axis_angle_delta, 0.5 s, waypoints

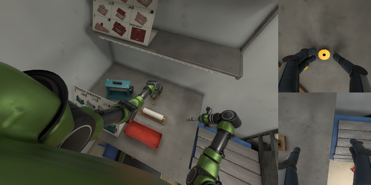R 518 -240 1003, 17 0 -98, 17 -98 3, 126, tips 0 -75 146, 12 74 147, -12 74 147. L 663 128 884, 0 0 -100, 86 -51 0, 43, tips 0 31 145, 12 -30 146, -12 -30 147. Base. Head 26 57. Camera 98 30 1808, 48 24 -84, 44 -90 0

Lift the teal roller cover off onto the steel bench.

right position: 0.0 0.0 0.0
left position: -3.2 5.4 14.0; rotation: 0.01 0.03 1.00 9.6; gripper: 4.3; thumb: 0.0 0.0 0.0; index: 0.0 0.1 0.0; middle: 0.0 0.0 0.0
base: 0.0 0.0 0.0
head: -0.2 0.0
